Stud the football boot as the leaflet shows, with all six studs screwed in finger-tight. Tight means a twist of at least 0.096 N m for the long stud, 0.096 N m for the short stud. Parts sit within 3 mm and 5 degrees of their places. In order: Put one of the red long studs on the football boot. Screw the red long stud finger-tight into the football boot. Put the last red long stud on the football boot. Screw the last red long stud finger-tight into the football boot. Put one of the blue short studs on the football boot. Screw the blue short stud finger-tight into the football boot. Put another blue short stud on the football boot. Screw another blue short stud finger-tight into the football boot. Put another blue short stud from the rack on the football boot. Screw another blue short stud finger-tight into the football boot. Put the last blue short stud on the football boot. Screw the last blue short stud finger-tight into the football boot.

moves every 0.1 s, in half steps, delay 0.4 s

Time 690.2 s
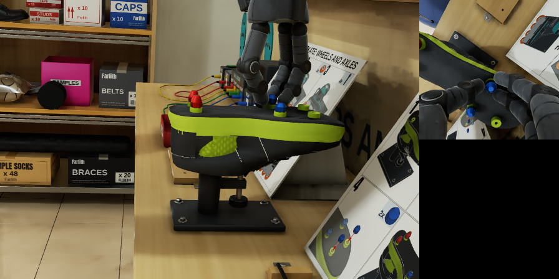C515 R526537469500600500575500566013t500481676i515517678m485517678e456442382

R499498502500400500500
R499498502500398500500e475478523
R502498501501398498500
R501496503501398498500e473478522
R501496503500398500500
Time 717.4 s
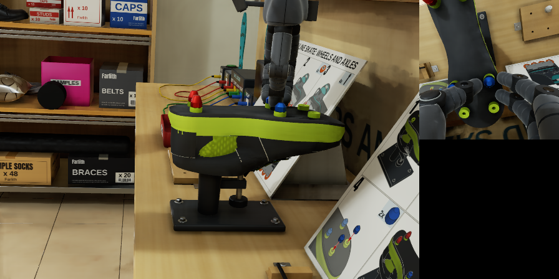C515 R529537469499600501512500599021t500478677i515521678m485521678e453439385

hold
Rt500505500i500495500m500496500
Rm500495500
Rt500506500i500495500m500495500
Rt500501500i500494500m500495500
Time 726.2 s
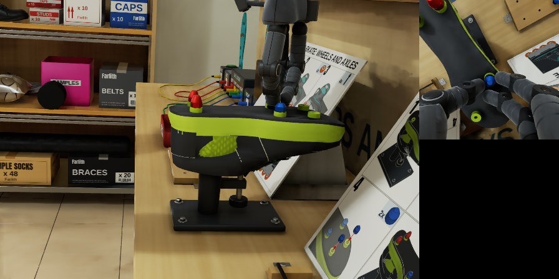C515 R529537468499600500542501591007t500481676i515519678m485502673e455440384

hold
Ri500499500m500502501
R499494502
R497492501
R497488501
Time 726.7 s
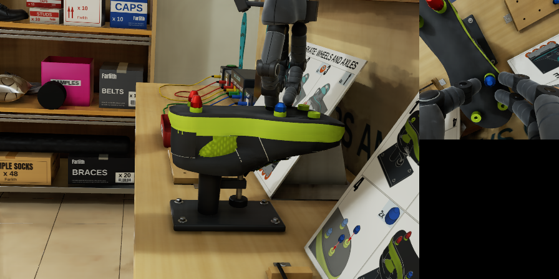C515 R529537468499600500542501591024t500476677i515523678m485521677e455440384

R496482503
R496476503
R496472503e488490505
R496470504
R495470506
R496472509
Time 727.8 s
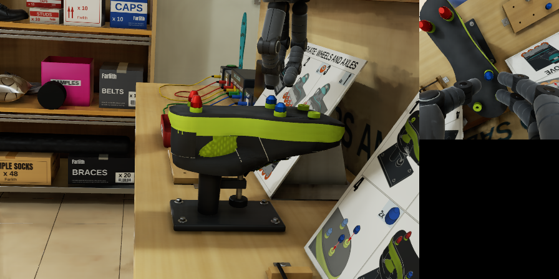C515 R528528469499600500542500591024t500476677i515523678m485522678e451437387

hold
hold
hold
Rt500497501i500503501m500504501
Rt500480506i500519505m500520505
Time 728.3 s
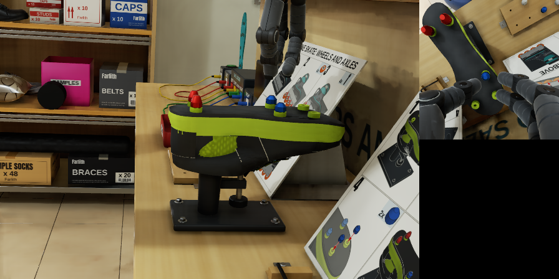C515 R528525471499600500542501591024t500476677i515523678m485522678e450435390

Rt500456506i500541505m500541505
Rt500445501i500558500m500558500
Rt500451494i500546496m500545496
Rt500472493i500531493m500530494
Rt500487495i500514496m500513496
Rt500495498m500507498
hold
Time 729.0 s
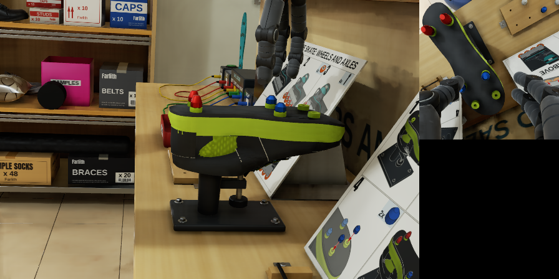C515 R528525471499600500542501591100t500437684i515560684m485560684e450435390

R496498503500496500500t500508500i500491500m500492500
R495498506500488500500t500513500i500487500m500488500e496498503
R493496510501476498500t500512500m500489500
R492494516501466498500t500509499i500490499m500490499
R489494521500454500500t500507500i500489500m500489500
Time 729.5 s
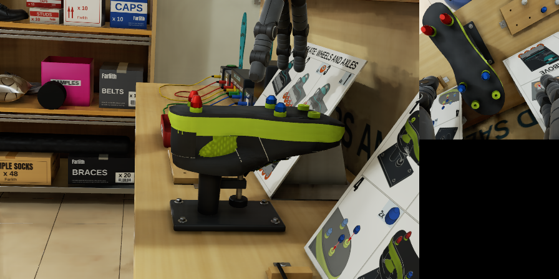C515 R528525471499600500542501591152t500407676i515591678m485590678e450435390

R488494528500442500500t500506500i500489500m500489500e483484530
R485492535498436499500t500506500i500488500m500488500
R481492538498434499500t500507500i500488500m500489500e496492527
R481494542500432500500t500507500i500488500m500489500e512502517
R482496545500432500500t500508500i500488500m500488500
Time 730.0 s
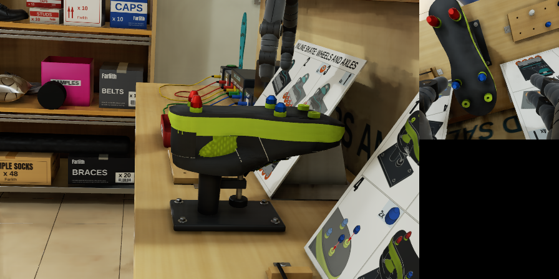C515 R527524473499600500518500598126t500424677i515573678m485573678e448434392

R479496550500434500500t500509500i500488500m500488500
R475496555500434500500t500509500i500488495m500488496e507502526
R475500555501434498500t500509500i500488490m500488490
R478504554500434500500t500509500i500487483m500488484
R476506557498432499500t500509500i500489487m500489486e516506530
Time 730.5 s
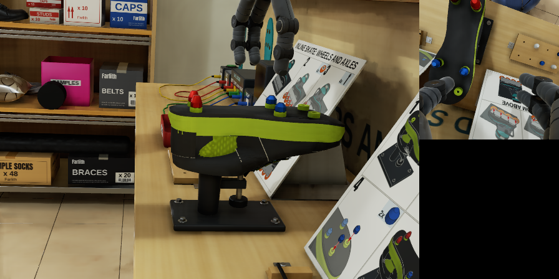C515 R523523483500600499458501591099t500434677i515555678m485556678e446430400

R473510563498432499500t500511493i500490492m500489491
R474518561500434500500t500512489i500490498m500489497
R471520562500434500500t500512484i500489499m500489499
R472526560500434500500t500512488i500488500m500488500
R472534560500432500500t500510493i500494500m500495500
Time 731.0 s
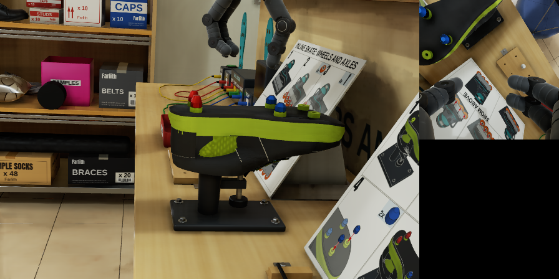C515 R517524497501600498413502549064t500448677i515534663m485535663e446430408

R474542556500432500500t500507497i500495500m500495500
R477546551500434500500t500506499e506504532
R479552546500434500500t500505500
R479554541500434500500t500507500
R482556536502434501500t500506500e511508528
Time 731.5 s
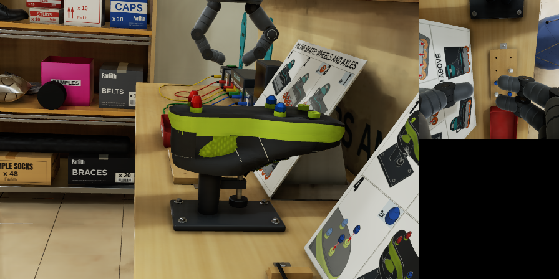C515 R511531513502600498401502489030t500467659i515520661m485520660e446430418

R485558530501432503500t500506500
R486558524500432500500t500501499i500499499m500499499e525518517
R489558521500434500500t500503498i500497498m500496498e538526510
R492558516500434500500t500501500i500499500m500499500
R493558514500434500500t500504499i500498499m500498499
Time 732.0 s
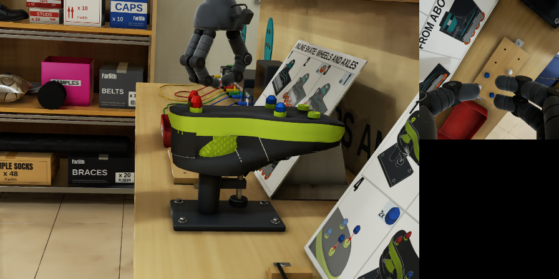C515 R506545525502600498425501434019t500477659i515517660m485518660e447430428

R494552513500434500500t500501501i500502501m500502501
R493548510499434502500
R494544508499432502500e515512519
R496542504500432500500e524516510
R496536503500434500500
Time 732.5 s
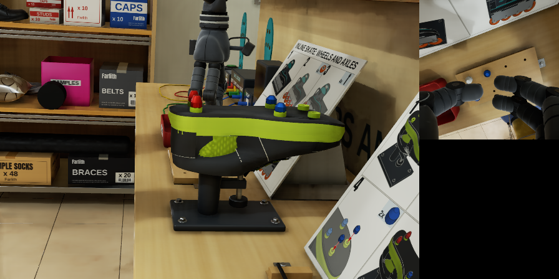C515 R504561530503600499478499402013t500480658i515516659m485516659e452434434

R497532501498434499500e508508515
R496526503498438499500e519516507
R498522504499448502500
R499516502499460502500
R498510504500470500500
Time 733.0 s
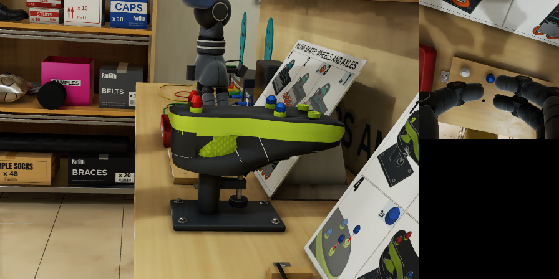C515 R503574532502600499539498408014t500481658i515517660m485517660e455437438

R496504503500482500500
hold
hold
hold
R497504501
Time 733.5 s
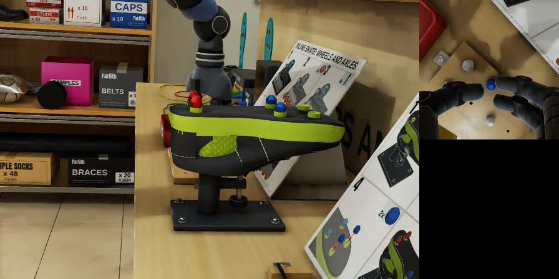C515 R503579532502600499575498433014t500481658i515517660m485517660e457438441

R497508501
R497510501
R497510501
R498510499
R499508497
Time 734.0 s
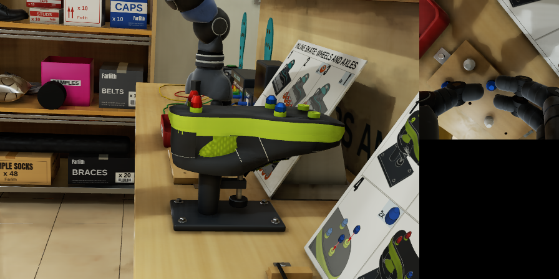C515 R502580532502600499576498435014t500481658i515517660m485517660e457438441

R498506499
R497504501
hold
R497500501
hold
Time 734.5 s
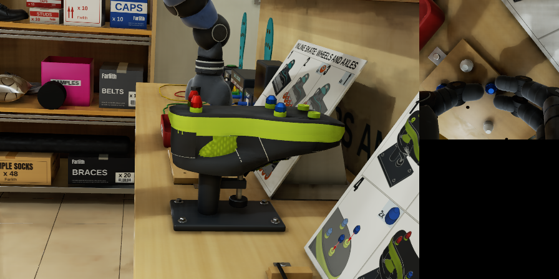C515 R503583531502600499576498435014t500481658i515517660m485517660e458440441

R500500500
hold
R499500502
hold
R497500501
hold
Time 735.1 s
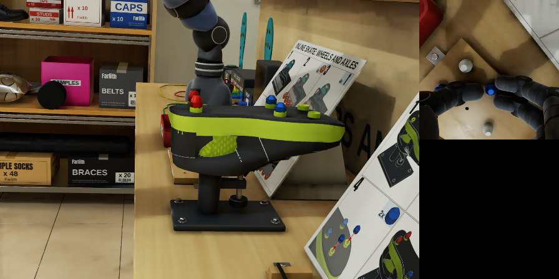C515 R503584531502600499576498435014t500481658i515517660m485517660e459440441

R497500501
hold
R499500502
hold
R497498501
hold
R499498502
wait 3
R496498503
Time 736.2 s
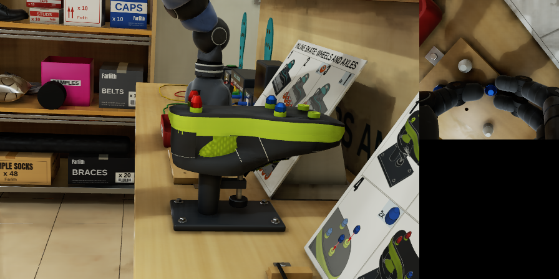C515 R502585531502600499576498435014t500481658i515517660m485517660e459440441

R496500503
R496502503
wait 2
Rt500504501i500495500m500495500
hold
R499502502i500495500
Rt500504500i500495500m500495500
Rt500498500i500495500m500501500
Ri500495500m500501500
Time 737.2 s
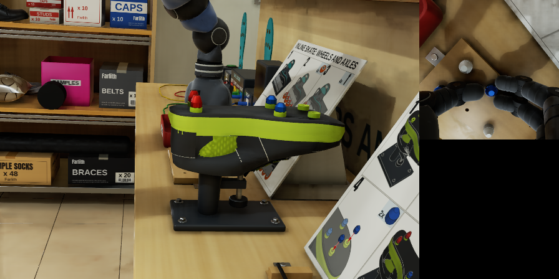C515 R502585532502600499576498435012t500482658i515517660m485517660e459440442

Rt500499500i500499500m500499500
Rt500503499i500499499m500497499
Rt500505498i500498498m500496498
hold
R497502501
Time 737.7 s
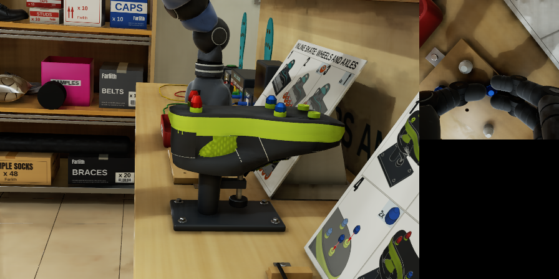C515 R503585532502600499576498435006t500484658i515511660m485513660e459441442

Rm500496499
hold
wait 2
R497500501t500502499m500498499
hold
R497498501
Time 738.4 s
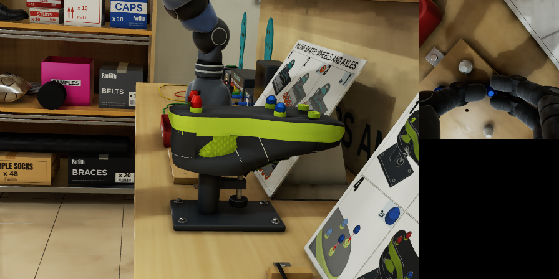C515 R503585532502600499576498435004t500485658i515510659m485512660e459441442

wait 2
R498496504t500503499m500497499
hold
R499494502t500504499
Rt500503499
Ri500499500
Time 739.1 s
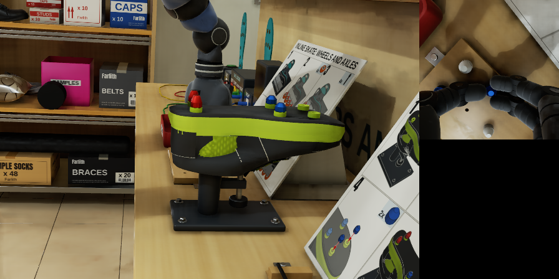C515 R502585532502600499576498435004t500485658i515510659m485512660e459440442

Ri500498500
hold
Rt500502499m500498500
hold
Rt500501499i500501500m500501500
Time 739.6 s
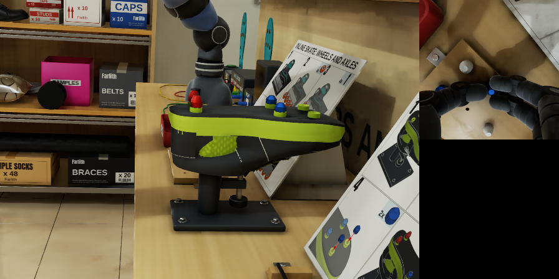C515 R503584532502600499576498435002t500486658i515510659m485511659e459440442

Rt500497500i500505500m500505500
Rt500495501i500508501m500507501
Rt500495501i500508501m500507501
hold
hold
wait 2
